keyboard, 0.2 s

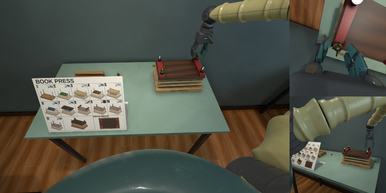R 341 533 772, 0 100 0, -100 0 -10, 54. Head -14 52. Camera 723, 0 79 62, 100 0 0

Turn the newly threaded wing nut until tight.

> s1 q1
